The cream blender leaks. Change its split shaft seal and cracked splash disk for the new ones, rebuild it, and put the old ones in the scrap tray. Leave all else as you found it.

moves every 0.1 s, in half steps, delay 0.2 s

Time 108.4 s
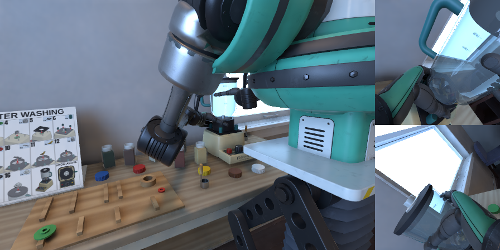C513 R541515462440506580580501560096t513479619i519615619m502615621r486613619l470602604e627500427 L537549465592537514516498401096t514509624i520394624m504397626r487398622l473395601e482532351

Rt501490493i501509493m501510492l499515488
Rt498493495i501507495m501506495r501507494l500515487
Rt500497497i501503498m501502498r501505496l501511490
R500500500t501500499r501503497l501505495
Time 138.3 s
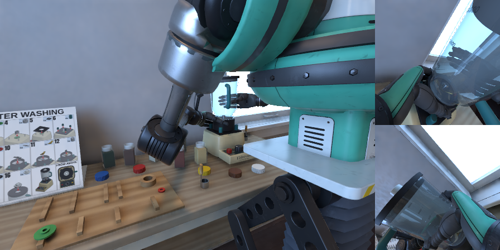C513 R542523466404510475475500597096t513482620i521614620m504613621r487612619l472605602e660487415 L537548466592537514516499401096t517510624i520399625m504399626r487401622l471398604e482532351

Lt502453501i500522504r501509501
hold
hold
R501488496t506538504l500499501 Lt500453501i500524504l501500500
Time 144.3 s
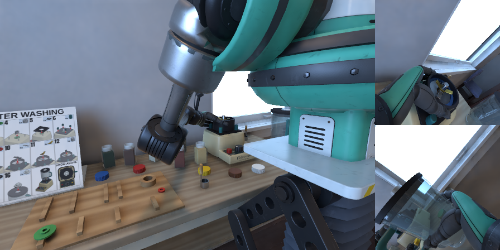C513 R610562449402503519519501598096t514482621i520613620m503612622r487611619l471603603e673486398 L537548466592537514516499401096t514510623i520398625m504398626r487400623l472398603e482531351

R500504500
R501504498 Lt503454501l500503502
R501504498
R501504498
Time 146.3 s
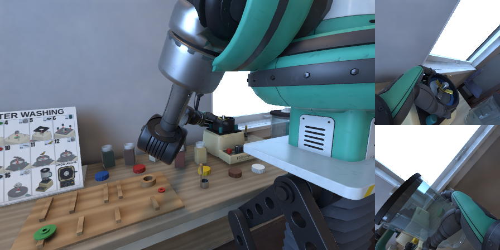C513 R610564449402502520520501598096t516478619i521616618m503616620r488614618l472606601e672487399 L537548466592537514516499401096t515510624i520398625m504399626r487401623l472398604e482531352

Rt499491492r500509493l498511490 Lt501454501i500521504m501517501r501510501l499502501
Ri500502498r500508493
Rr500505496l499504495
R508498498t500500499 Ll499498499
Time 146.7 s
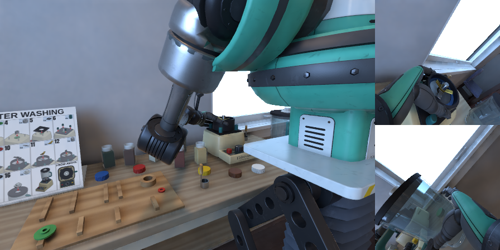C513 R610564449402502519519501598096t515464608i521629607m503629609r488628607l470621588e672487399 L537548466592537514516499401096t515510624i520397625m504398626r487401622l471399604e482531352

R519498496
R541496490m501500500l500501499
R562492484 Lt500454501l501501500
R579482481
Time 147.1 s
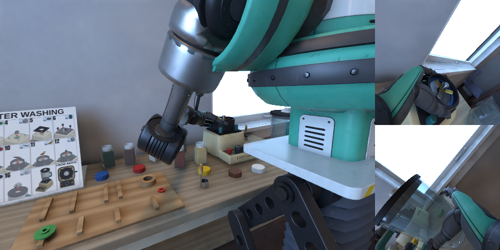C513 R613564449402502519519501598096t515464607i521628608m503629609r487630605l469624585e673486398 L537548466592537514516499401096t515510624i520397625m504398626r487401622l471397603e482531351

R586468481
R565440487 Ll500498499
R533414491
R504396498
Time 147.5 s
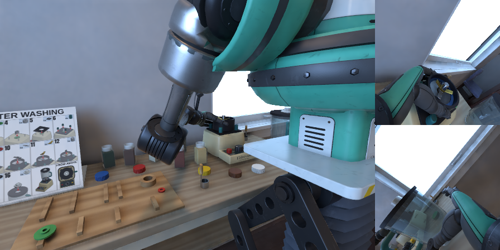C513 R628559445402503520520501598096t515464607i521628608m504629609r487630605l469624584e678479391 L537548466592537514516499401096t515510624i520397625m504398626r487401622l472398603e482531351

R494392501
R491394503e513432424
R487396508e507440430
R483410517505496496500e502456448
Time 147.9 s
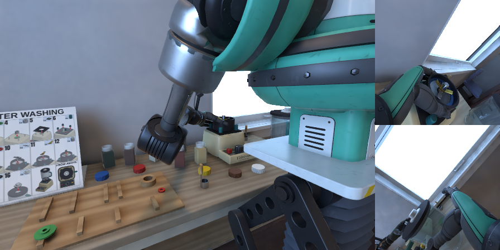C513 R629539445402503520520501598096t515464607i521628608m504629609r487630605l469624584e683464376 L537548466592537514516499401096t515510624i520397625m504398626r487401622l472396602e482532351

R479430524510492492500
R482460522510492492500
hold
R499496502501498498500
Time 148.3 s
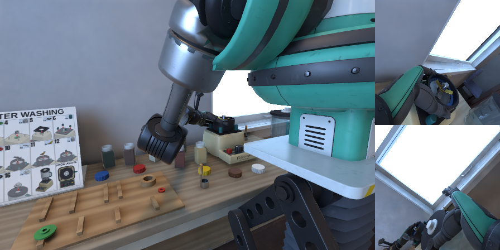C513 R625523449402506516516497599096t515464607i521628608m504629609r487630605l469624584e683457369 L537548466592537514516499401096t514510624i521397625m504398626r487400622l472396602e482531351

hold
R501500498
R499498502504498498500t500503503i500496503m500496503r500496503l501496504
R494492508511490491500t500509508i500491508m500491508r500491508l502492509
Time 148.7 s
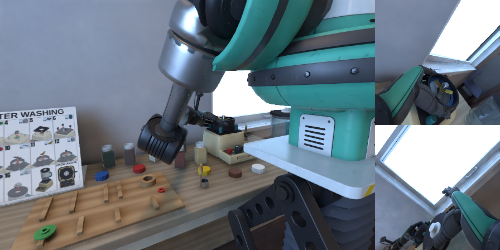C513 R625521449401507515515495599096t515464607i521628608m504629609r487630605l469624584e683457369 L537548466592537514516499401096t514510624i521397625m504398626r487400622l472396602e482531351

R490484515517482483500t500511509i500489509m500489509r500488509l502491509
R489482516522480479500t500510507i500488509m500488509r500488509l501491508 Lt502455501
R488484518523480477500t500507504i500487508m500487508r500488508l501489509
R485484519523478477500t500505502i500487507m500488506r500488506l500490508
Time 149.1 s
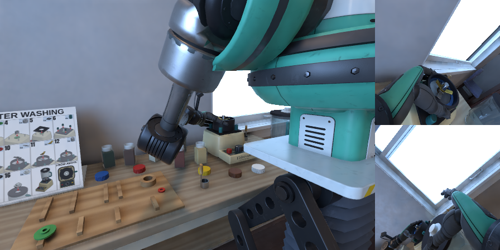C513 R624520451401514508506486599096t515474615i521619617m504619618r488619614l472615594e683457371 L537548466592537514516499401096t514510624i521397625m504398626r487400622l472396602e482531351

R484484520523478477500t500504503i500486505m500488504r500487504l500490507
R482486522522480479500t500505503i500488502m500488501r500488502l500490505
R481488521522480479500t500507504i500491501m500489501r500490501l500492504
R480488522522478479500t500509504i500490500m500488500r500488500l500496502
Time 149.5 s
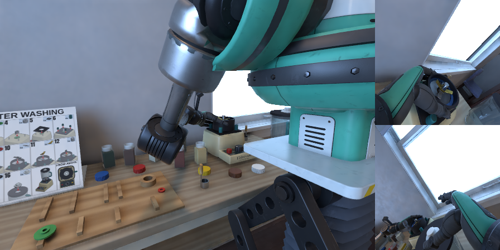C513 R620517455404529496487470595096t515481620i521601625m504603625r488603621l472602603e682458374 L537548466592537514516499401096t515510624i521397625m504398626r487400622l472396602e482531351

R480490525523478477500t500512503i500488500m500488500r500489500l500500501
R480492525523480477500t500512502i500489500m500488500r500489500l501496502
R479492524523480477500t500509501i500489500m499488500r500488500l501491503
R477492523522480479500t500510500i500488500m499488500r500488500l500489502
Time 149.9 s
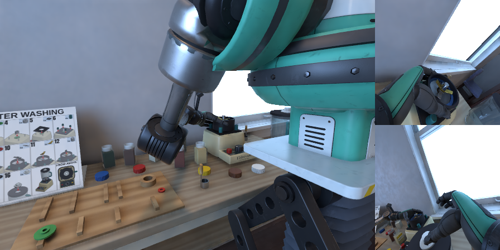C513 R616516460411544488468460586078t515494624i521586625m505587625r488588622l472597606e682460379 L537548466592537514516499401096t515510624i521397625m504398626r487400622l472396602e482531351

R479492524522480479500t500510500i500488500m500488500r500488500l500489501e489498534
R480492522519480479500t500510500i500487500m500488500r500488500l500488500e483480539
R481494521519482479500t500510500i500487500m500488500r500487500l500488500e479470541 Lt503455501m500518500
R479490520521482480500t500510500i500494500r500489500l500488500e476464542
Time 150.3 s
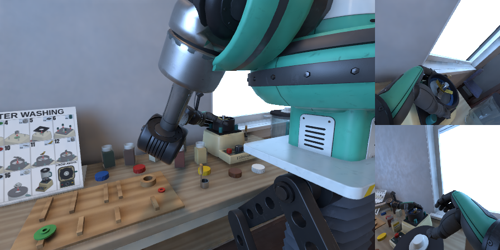C513 R613515465421560484450453573050t515506625i521572626m504572626r488573622l473582609e679460386 L537548466592537514516499401096t515510624i521397625m504398626r487400622l472396602e482532352

R479488520522480479500t500511500i500494500m500494500r500494500l500488500e472458544
R478488521523478477500t500512500m500496500r500497500l500490500e468460543
R477492523523478477500t500513500l500495500e466462542
R475494522522480479500t500511500l500497500e463464540
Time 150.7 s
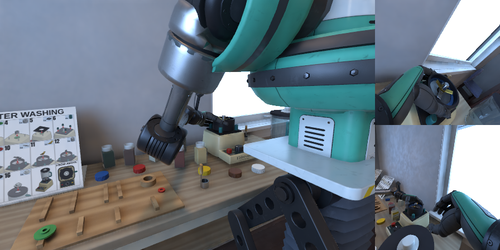C513 R609514469433573483434453558027t515519625i521561626m504561626r488561622l473566609e674453395 L537548466592537514516499401096t515510624i521397625m504398626r487401622l472396602e482531352

R475490522522480479500t501509498i500495498m500498499e462460537
R478498519522480479500t500503500i500500499m500500499e459464535
R478496519525478478500t500503500i500501500m500501500e460464530
R477502516523478477500e458468529
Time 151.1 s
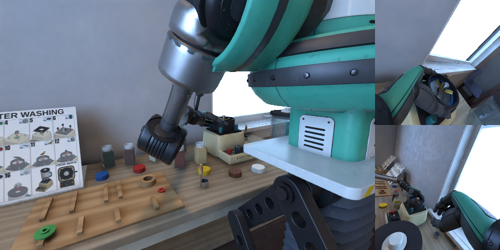C513 R604513474448584486419456540010t515533624i521557625m504558625r488560622l473562609e666445402 L537548466592537514516499401096t516510624i520397625m504398626r487401622l472396602e482531352

R477498516523478477500e457466527
R478502514522480479500e457468524
R477504513522480479500e456470521
R466520518519484484500e447478531
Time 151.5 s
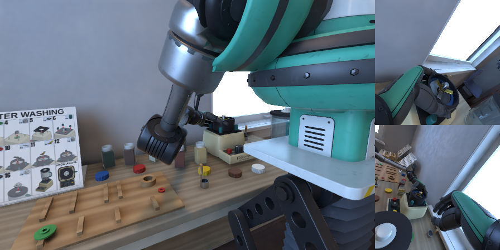C513 R600513477464593494408465520010t515535624i521559625m504560625r488560622l473562609e657439408 L537548466592537514516499401096t516510624i520397625m504398626r487401622l472396602e482531352

R452536528512488489500e432490546 Lt501455501
R442560528506494495500e431508554
R438576520
R440586512
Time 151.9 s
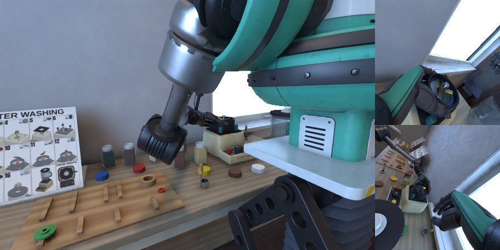C513 R590521483474597501404474506010t515535624i521559625m504560625r488560622l473562609e644437417 L537548466592537514516499401096t516510624i520397625m504398626r487401622l472396602e482531351

R446588509
R449580506
R454570507
R467552506
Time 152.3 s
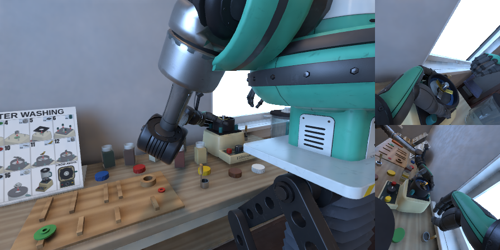C513 R580536485474597501404474506010t515535624i521559625m504560625r488560622l473562609e637447425 L537548466592537514516499401096t516509624i520397625m504398626r487401622l472396602e482531351

R481532504
R493514500 L501498498
R497504498 Lt500455501m501517500
hold
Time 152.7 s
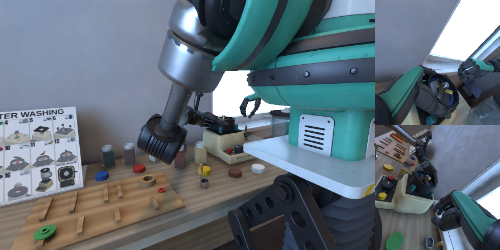C513 R574546486474597501404474506010t515535624i521559625m504560625r488560622l473562609e633452429 L537548466592537514516499401096t516509624i520397625m504398626r487401622l472396602e482531351

hold
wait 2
L500494500
L500490500
L501486498
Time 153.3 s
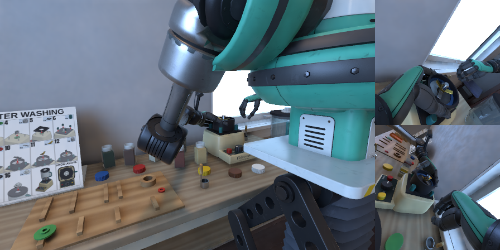C513 R573546486474596502404474506010t515535624i521559625m504560625r488560622l473562609e633452429 L537548466592537514516499401096t515509624i520397625m504398626r487401622l472396602e482531352

L499486497
L499486497
L498484499
L500484500
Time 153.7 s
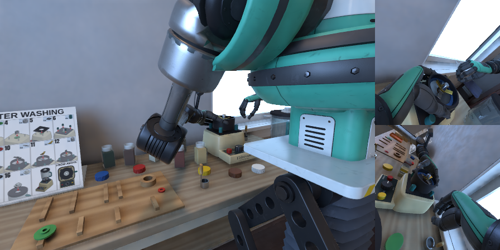C513 R573546486474596502404474506010t515535624i521559625m504560625r488560622l473562609e633452429 L537546466592537514516499401096t514509624i521397625m504398626r487400622l472396602e481531351

L500484500
L501486498
L498490499
L498494499
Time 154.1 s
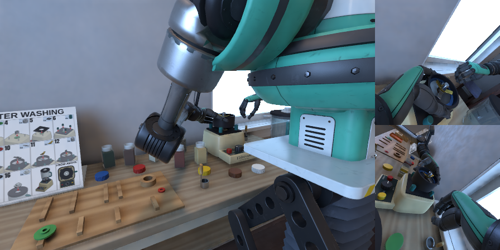C513 R573546486474596502404474506010t515535624i521559625m504560625r488560622l473562609e633452429 L537543466592537514516499401096t514509624i521397625m504398626r487400622l472396602e480530352

hold
hold
hold
L500492500
L500484500
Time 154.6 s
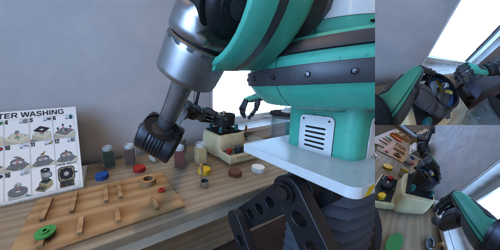C513 R573546486474596502404474506010t515535624i521559625m504560625r488560622l473562609e633452429 L537542466592537514516499401096t514509624i521397625m504398626r487400622l472396602e480530352

L498470496
L492462490
L477466474500494500500
L462478457501490498500
